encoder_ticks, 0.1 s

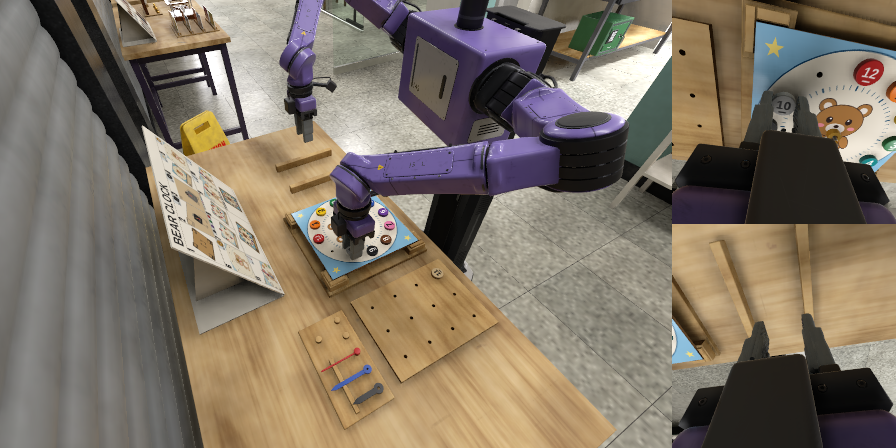R joints 130 27 48 109 99 74 -149, 459 -107 134, 0 0 -100, 17 -99 0, 40. L joints 124 62 42 113 -59 -81 76, 458 301 64, 0 0 -100, 16 -99 0, 26. Torso joints 730. Base. Camera 637 738 646, -21 -65 -73, -95 32 -2
3528,2360,2597,3288,3179,2887,350,40,3456,2754,2526,3336,1374,1129,2908,26,730,0,0,2048

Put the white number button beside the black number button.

3528,2360,2597,3288,3179,2887,350,40,3454,2755,2525,3335,1372,1132,2909,17,730,0,0,2048
